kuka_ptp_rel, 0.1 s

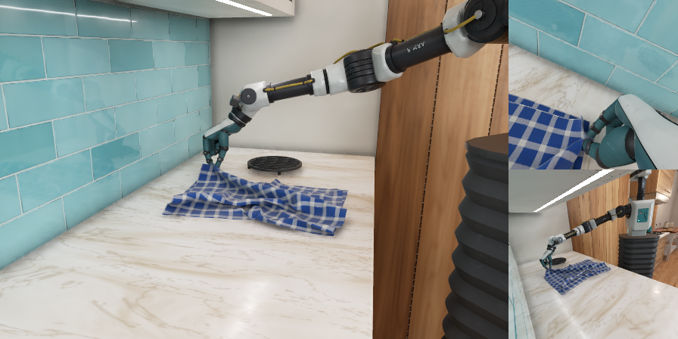R joints 0 70 52 82 -41 13, 340 -768 54, 18 21 -96, 67 -74 -4, 0, tips 15 40 124, 17 54 125, 6 44 64, -10 43 57, -22 41 52. Torso joints 459. Camera 825 321 376, -47 -84 -27, -87 49 0

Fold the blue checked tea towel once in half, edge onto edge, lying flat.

PTP_REL {A1 0.70, A2 -1.00, A3 -2.63, A4 3.42, A5 2.65, A6 -2.86}
